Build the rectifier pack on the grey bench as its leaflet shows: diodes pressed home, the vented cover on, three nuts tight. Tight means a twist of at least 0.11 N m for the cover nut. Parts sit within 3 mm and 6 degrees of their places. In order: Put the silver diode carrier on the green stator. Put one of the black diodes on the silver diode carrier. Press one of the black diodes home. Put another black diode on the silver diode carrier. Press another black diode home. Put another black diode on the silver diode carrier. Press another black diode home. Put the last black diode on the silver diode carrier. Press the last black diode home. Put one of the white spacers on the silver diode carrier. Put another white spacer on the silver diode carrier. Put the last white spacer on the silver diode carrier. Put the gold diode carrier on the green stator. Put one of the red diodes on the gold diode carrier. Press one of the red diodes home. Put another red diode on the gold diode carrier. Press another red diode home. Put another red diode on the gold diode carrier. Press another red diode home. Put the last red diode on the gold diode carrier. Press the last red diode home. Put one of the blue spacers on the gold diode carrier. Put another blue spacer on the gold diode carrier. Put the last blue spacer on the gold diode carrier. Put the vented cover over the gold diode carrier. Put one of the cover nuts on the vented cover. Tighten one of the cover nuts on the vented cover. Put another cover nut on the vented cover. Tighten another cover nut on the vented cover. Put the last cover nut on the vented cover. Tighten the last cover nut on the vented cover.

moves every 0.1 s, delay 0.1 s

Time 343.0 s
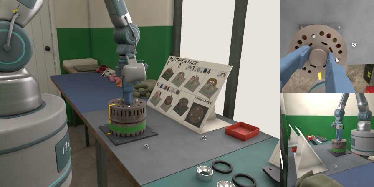C516 R489568455502600496520495402043e450421430

hold
R499499499
R499499499
R499500499
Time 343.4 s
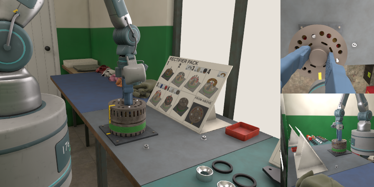C516 R489569455502600496520496402043e450421430

R500500499
hold
R499499499
R499500499
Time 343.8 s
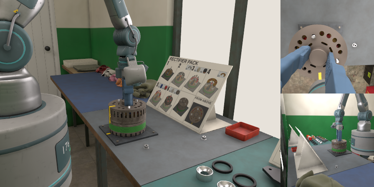C516 R489570455502600496520496402043e451422430

R499500499
R499500499
R499501499
R499502499
R499498499
hold
